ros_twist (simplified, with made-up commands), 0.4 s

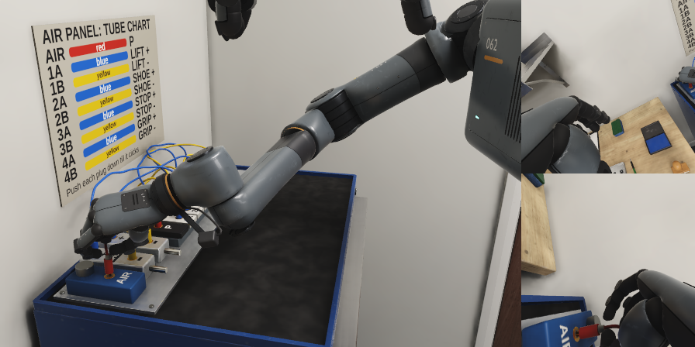R 716 -2 74, 48 -32 -82, 83 45 32, 3, tips 17 32 107, 25 59 109, 6 44 74, -13 40 67. L 421 331 441, 0 0 -100, -100 0 0, 96, tips 17 13 122, 29 -106 123, 6 -107 125, -18 -107 121. Base. Camera 460 652 453, 1 -94 -35, -100 -1 0

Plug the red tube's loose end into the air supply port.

right_twist: {linear: {x: 0.001, y: -0.001, z: -0.006}, angular: {x: 0.00, y: 0.00, z: 0.00}}
right_gripper: {position: 0.000}
right_thumb: {thumb_x: 0.000, thumb_y: 0.003, thumb_z: 0.000}
right_index: {index_x: -0.001, index_y: -0.010, index_z: 0.000}
right_middle: {middle_x: 0.000, middle_y: 0.000, middle_z: 0.000}
right_ring: {ring_x: 0.000, ring_y: 0.000, ring_z: 0.000}
left_twist: {linear: {x: 0.000, y: 0.000, z: 0.000}, angular: {x: 0.00, y: 0.00, z: 0.00}}
left_gripper: {position: 0.096}
left_thumb: {thumb_x: 0.000, thumb_y: 0.000, thumb_z: 0.000}
left_index: {index_x: 0.000, index_y: 0.000, index_z: 0.000}
left_middle: {middle_x: 0.000, middle_y: 0.000, middle_z: 0.000}
left_ring: {ring_x: 0.000, ring_y: 0.000, ring_z: 0.000}
cmd_vel: {linear: {x: 0.000, y: 0.000}, angular: {z: 0.000}}
